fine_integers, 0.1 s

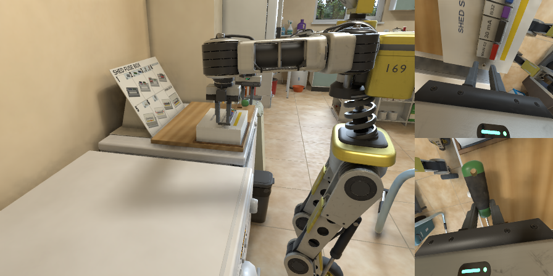R 415 -258 930, -1 10 -100, 99 14 1, 27. L 409 83 956, 0 0 -100, -99 -15 0, 25. Base. Camera 100 948 1277, 36 -85 -39, -92 -39 -1
41491,-25847,93019,-20143,-23160,-1052,2666,40934,8297,95592,23775,-20521,-24,2485,0,0,0

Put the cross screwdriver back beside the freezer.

41542,-26259,91225,-20387,-23651,-334,1687,40965,8215,95513,23777,-20516,-5,2485,-13,1,-1
